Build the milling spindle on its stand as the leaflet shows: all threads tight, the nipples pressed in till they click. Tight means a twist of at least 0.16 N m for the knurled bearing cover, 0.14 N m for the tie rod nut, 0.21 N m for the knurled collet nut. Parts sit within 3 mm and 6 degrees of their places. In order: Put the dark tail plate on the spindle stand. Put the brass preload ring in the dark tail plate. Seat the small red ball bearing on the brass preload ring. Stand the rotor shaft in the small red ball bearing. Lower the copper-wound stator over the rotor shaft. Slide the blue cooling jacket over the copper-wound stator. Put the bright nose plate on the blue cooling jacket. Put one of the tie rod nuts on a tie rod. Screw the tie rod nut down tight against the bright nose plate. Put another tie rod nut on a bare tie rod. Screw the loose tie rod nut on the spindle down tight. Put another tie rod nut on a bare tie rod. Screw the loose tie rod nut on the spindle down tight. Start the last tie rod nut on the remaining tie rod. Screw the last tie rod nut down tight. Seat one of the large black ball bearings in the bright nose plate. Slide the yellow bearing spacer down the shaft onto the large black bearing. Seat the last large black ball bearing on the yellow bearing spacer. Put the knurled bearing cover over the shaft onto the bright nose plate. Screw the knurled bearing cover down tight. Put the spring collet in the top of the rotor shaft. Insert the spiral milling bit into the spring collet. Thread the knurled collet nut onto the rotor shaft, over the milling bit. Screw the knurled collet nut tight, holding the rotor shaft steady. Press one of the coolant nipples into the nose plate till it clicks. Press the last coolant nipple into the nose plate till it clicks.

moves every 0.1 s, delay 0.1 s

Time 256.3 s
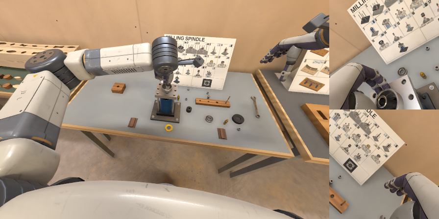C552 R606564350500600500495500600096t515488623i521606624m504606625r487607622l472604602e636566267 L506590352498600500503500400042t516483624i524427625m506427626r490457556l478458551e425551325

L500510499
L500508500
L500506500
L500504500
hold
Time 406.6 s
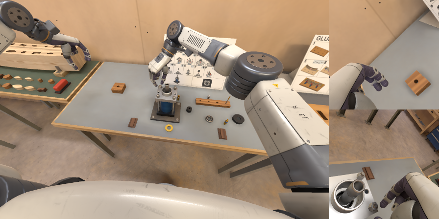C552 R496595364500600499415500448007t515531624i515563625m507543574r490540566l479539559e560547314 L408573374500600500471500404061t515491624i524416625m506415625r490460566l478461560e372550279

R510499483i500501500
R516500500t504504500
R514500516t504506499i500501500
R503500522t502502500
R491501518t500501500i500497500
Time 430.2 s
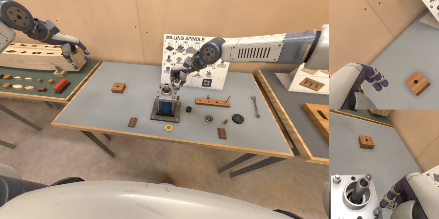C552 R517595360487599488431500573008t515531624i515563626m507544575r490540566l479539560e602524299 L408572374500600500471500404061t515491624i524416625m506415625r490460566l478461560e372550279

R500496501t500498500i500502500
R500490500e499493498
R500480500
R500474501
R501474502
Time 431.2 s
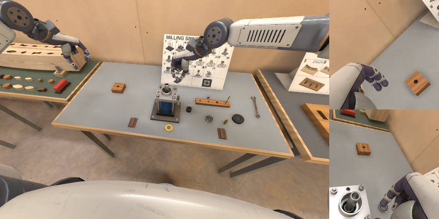C552 R518582360487599488432500573010t515529624i516565625m507544575r490540566l479539560e603519296 L408572374500600500471500404061t515491624i524416625m506415625r490460566l478461560e372550279

R506496500 L508503500500503500500t500496500i500501500m500502500
R513491499e508496493 L517506501500505500500t500488500i500505500m500505500r500499498l501500498
R526487498e517497487 L529510502500509500500t500495500i500502500m500502500r500499500l500500499
R536487496e525501482 L538514504500512500500t501488499i500507500m500507499r500500498l500500498
R544488495e530505478 L546518505500513500500t500504500i501500500m499500500r500500501l500500501
R548491494e530506476 L548519507500514500500i500499500m500499500
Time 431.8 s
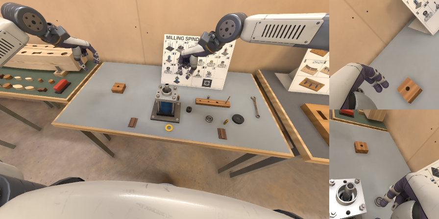C552 R527577359487599488432500573010t515529624i516565625m507544575r490540566l479539560e610519292 L419577375500600500460500409048t515482624i524420625m506420625r490460565l478461559e374551283

R551494494e530509475 L549520507500515500500
R550496494e528512476 L547519508500515499500
R550497493e525511476 L547521508500515499500
R551497493e523510475 L547521508500514500500t500501500
R551498494e521511476 L548521508500514500500
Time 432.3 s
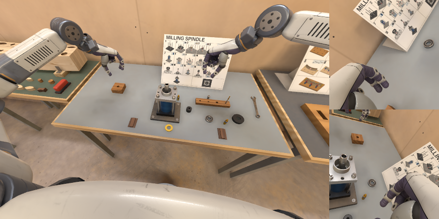C552 R553574356487599488432500573010t515529624i516565625m507544575r490540566l479539560e625523279 L444587379500600500437500422053t515487624i524419625m506419625r490460566l479461560e382555296

R551498494e518511478 L548521509501515500500
R551500494e516511478 L548522509501515500500
R551500493e514511480 L547522509500515500500
R551499494e512510482 L547522508500514499500
R550499494e510508484 L546522508500514499500
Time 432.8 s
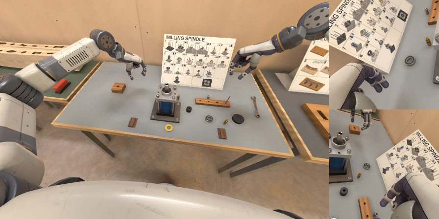C552 R580573353487599488432500573010t515529624i516565625m507544575r490540566l479539560e634529266 L469598384499600500418499442054t515488624i524419625m506419625r490460566l479461560e397561310

R547499494e508507486 L545523509500514500500
R544499494e506506488 L545524509500515500500
R534500496 L545526509501515500500
R523499497 L544526509501514500500
R511499499 L540527508501514500500
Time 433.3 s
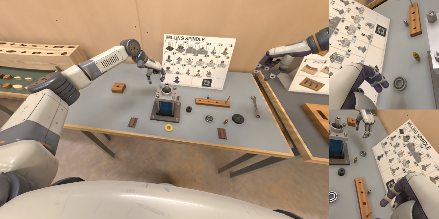C552 R604572350487598488432500573010t515529624i516565625m507544575r490540566l479539560e638533260 L493611389500600499406500466054t515488624i524419625m506419625r490460566l479461560e418567321

L534527506500513500500
L525523505500510500500
L515517503501506500500
L507509501
hold
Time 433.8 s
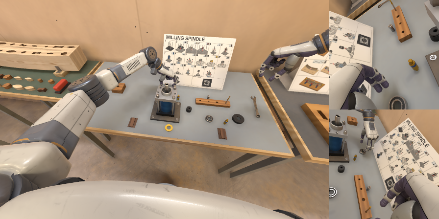C552 R607572350487598488432500573010t515529624i516565625m507544575r490540566l479539560e638533259 L509623392500600500401500486054t515488624i524419625m506419625r490460566l479461560e439572325

L500499501500500500500
hold
hold
L500506500
L500512500
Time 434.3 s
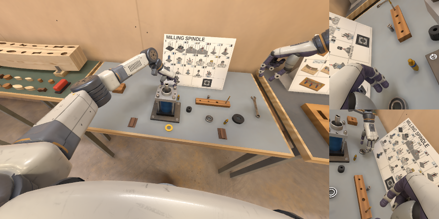C552 R607572350487598488432500573010t515529624i516565625m507544575r490540566l479539560e639533259 L510624392500600500401500486054t515488624i524419625m506419625r490460566l479461560e440572325

L500518500e504505499
L500519501e505505499
L500516501
L500509500
L500503500
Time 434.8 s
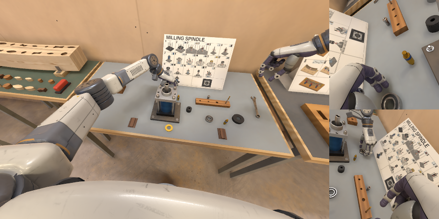C552 R607572350488599488432500573010t515529624i516565625m507544575r490540566l479539560e639533259 L510632392500600500401500486054t515488624i524419625m506419625r490460566l479461560e442575324

hold
hold
Lt500495500i500505500m500505500
hold
Lt500495500i500505500m500505500
Lt500496500i500505500m500505500
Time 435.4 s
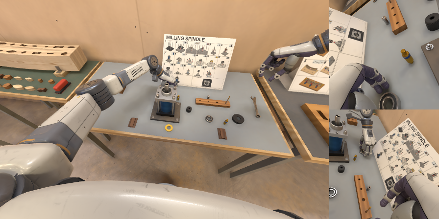C552 R607572350487598488432500573010t515529624i516565625m507544575r490540566l479539560e639533259 L510633392500600500401500486047t515484624i524422625m506422625r490460566l479461560e442576324

Lt500496500i500505500m500505500
Lt500496500i500505500m500505500
Lt500496500i500505500m500505500
Lt500499500i500501500m500501500
Lt500494499i500502499m500501499r500500499l500500499
Lt501490498i499504499m500503499r500500497l500500497
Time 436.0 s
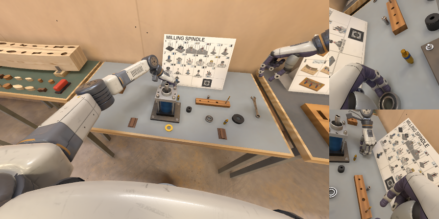C552 R607572350487598488432500573010t515529624i516565625m507544575r490540566l479539560e639533259 L510633392500600500401500486038t515481625i524429626m506429625r490460566l479461560e442576324

Lt501488498i499505499m500505499l501500497
Li499506499r500500497
Lt501489498i499507499m500506498r500500497l501499498
Ll501500498
Lr500500497l500500498
Ll500500498
Lt500488498r500499497l500500498
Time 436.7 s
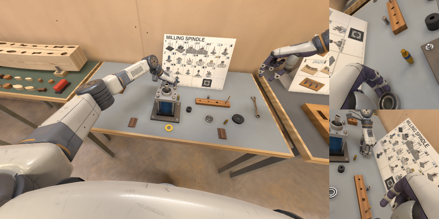C552 R607572350487598488432500573010t515529624i516565625m507544575r490540566l479539560e639533259 L510633392500600500401500486035t515479624i523429626m506429625r490460560l479460554e442576324

hold
Ll500499498
L500497500t501488498r499499498
L500493500
L500485500
L500479500r500498499l500499499
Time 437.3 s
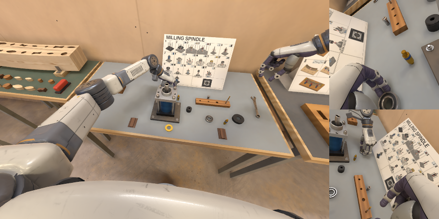C552 R607572350487598488432500573010t515529624i516565625m507544575r490540566l479539560e639533259 L510632392500600500401500486035t515479624i523429626m506429625r490458556l478459551e442575324

L500479500
L499484500
L500490500
hold
hold
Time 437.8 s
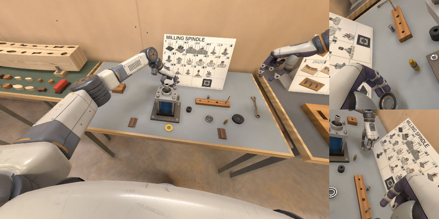C552 R607572350487598488432500573010t515529624i516565625m507544575r490540566l479539560e639533259 L510623392500600500401500486035t515479624i523429626m506429625r490457556l478458551e440572325

hold
L500494499500497499500
L500486498500494499500
L499476495500489500500
L498469491499485500500e474483499
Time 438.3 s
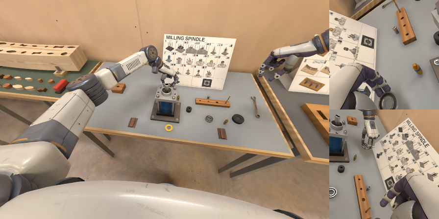C552 R607572350487598488432500573010t515529624i516565625m507544575r490540566l479539560e639533259 L510619392500600500402500480035t515479624i523429626m506429625r490457556l478458551e438571325

L498464487499483500500
L498463483499482500500
L498464479500481500500
L498465477500481499500
L498467474499481499500
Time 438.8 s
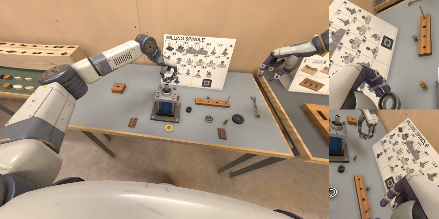C552 R607573350487598488432500573010t515529624i516565625m507544575r490540566l479539560e639533259 L509601383500600500413500450035t515479624i523429626m506429625r490457556l478458551e424562324

L497469472499480500500
L497471471499481500500e484477495
L497471470499481499500e488478496
L497474467499481500500
L497477466499481500500
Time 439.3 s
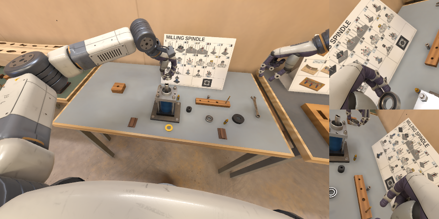C552 R607572350487598488432500573010t515529624i516565625m507544575r490540566l479539560e639534259 L507585368502600500436501424035t515479624i523429626m506429625r490457556l478458551e414551321

L497484467499481500500
L497491470499483500500
L498499477499487500500
L498503486499491500500
L499503493
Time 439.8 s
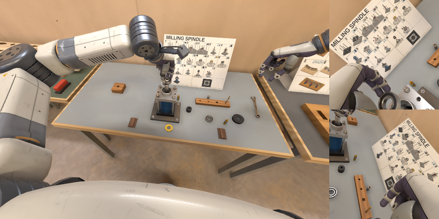C552 R607572350487598488432500573010t515529624i516565625m507544575r490540566l479539560e639533259 L506580353503600500460501408035t515479624i523429626m506429625r490457556l478458551e413546320

hold
hold
hold
L501502500
L501505501499500501500
L501508501
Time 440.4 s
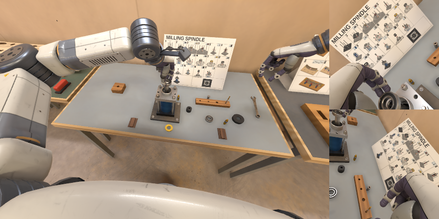C552 R607572350487599488432500573010t515529624i516565625m507544575r490540566l479539560e639533259 L506581352502600499462500407035t515479624i523429626m506429625r490457556l478458551e413546320

L500509500
L500514500
L500518500
L500517500e497504499
L500512500e497501499
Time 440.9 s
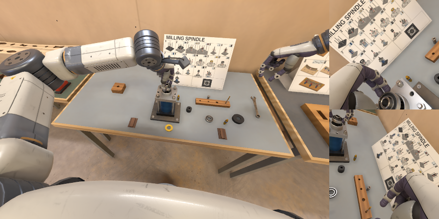C552 R607572350488599488432500573010t515529624i516565625m507544575r490540566l479539560e639533259 L506588353501600498462499407035t515479624i523429626m506429625r490457556l478458551e414549321

L500507500e500503500
L500505500
hold
hold
hold
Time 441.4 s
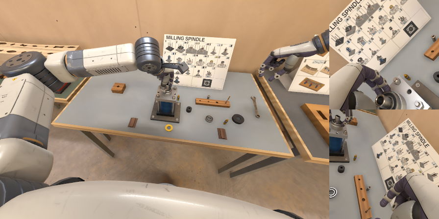C552 R607572350488599488432500573010t515529624i516565625m507544575r490540566l479539560e639533259 L506591353502600498462499407035t515479624i523429626m506429625r490457556l478458551e413551320

Lt501494499i500503499m500502499
Lt500499500i500500501m500500501
Lt500502500i500498500m500498500
Lt500504500i500496500m500495500
L500501500t500507500i500491499m500492500r500501502l500501501
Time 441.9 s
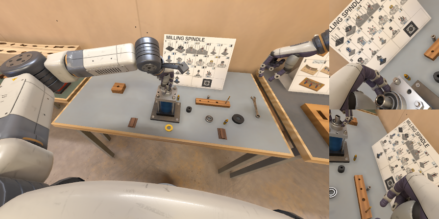C552 R607572350487599488432500573010t515529624i516565625m507544575r490540566l479539560e639533259 L506591353501600499462499407038t515481625i524428626m506428625r490457556l478458551e413550320

Lt500505500i500493500r500504504l501502505
Lt500502500r500501505l500501504
Lr500501503l501502504
Lr500499504l501501504
Ll501501504
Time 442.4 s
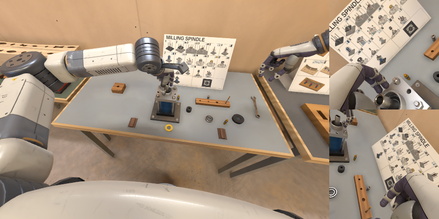C552 R607572350487598488432500573010t515529624i516565625m507544575r490540566l479539560e639533259 L506591353501600498462499407051t515486624i524420626m506421625r490459561l478461556e413551320

Lr500499503
Lr500500502
L500498500l500500501
L500494500r500501501
L500487500r500501501
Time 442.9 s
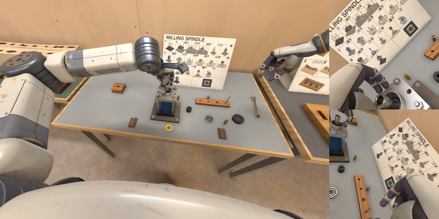C552 R607572350487598488432500573010t515529624i516565625m507544575r490540566l479539560e639533259 L506590353501600498462499407051t515486624i524420626m506421625r490459565l479461559e413550320

L500479500
L500476500
L500478500
L500486500
L500493500
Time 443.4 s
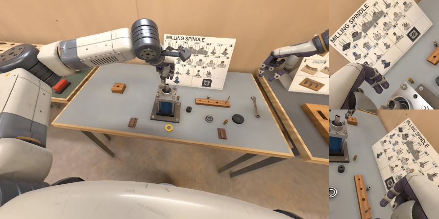C552 R607572350487598488432500573010t515529624i516565625m507544575r490540566l479539560e639533259 L506580353502600498462499407051t515486624i524420626m506421625r490460566l479461560e414546321

hold
hold
hold
R500496500e500496499 L500496500e500493500
R500489500e500488499 L500489500e500486500
R500480499e500481499 L500480500e500480500
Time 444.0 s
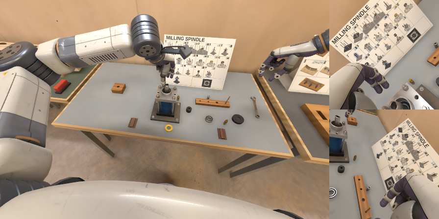C552 R607572350487598488432500573010t515529624i516565625m507544575r490540566l479539560e639534259 L506579352501600498462499407051t515486624i524420626m506421625r490460566l479461560e414545320

R500474499e500478500 L500475500e501477500
R500473500e500477500 L500473500e501476500
R500476500e500477500 L500475500e500476500
R500478500e500477500 L500478500e500477500
R500478500e500477500 L500478500e500477500
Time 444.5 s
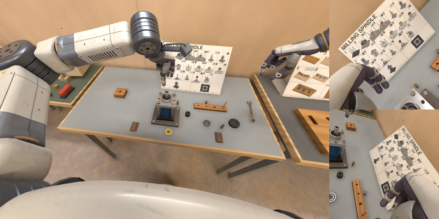C552 R607571350487599488432500573010t515529624i516565625m507544575r490540566l479539560e639534259 L506578353501600498462499407051t515486624i524420626m506421625r490460566l479461560e414545320

R500477500e500477500 L500477500e500477500
R500478500e500477500 L500478500e500478500
R500482500e500479499 L500482500e500480500
R500491500e501486499 L500491500e500487500
hold
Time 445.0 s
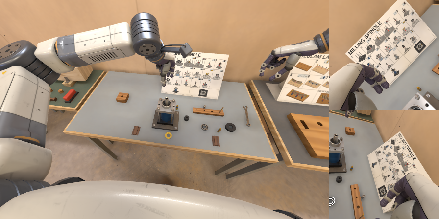C552 R607572350488599488432500573010t515529624i516565625m507544575r490540566l479539560e639534259 L506579353501600498462499407051t515486624i524420626m506421625r490460566l479461560e414545321

hold
L500500500
hold
hold
R500499500 Lt500501500i500499500m500501500
